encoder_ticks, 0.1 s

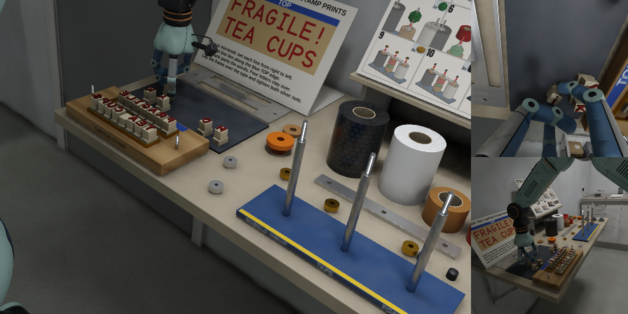R joints -9 35 89 -1 47 -151, 526 86 36, 0 1 -100, -95 33 0, 34, tips 0 28 102, 20 12 147, -20 12 147. Torso joints 230. Base. Camera -232 -695 589, 66 50 -56, 66 -74 11
1948,2441,3059,2033,2582,325,34,0,28,102,20,12,147,-20,12,147,230,0,0,2048

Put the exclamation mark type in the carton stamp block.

1948,2441,3059,2033,2582,325,26,0,28,102,15,8,147,-14,9,147,230,0,0,2048
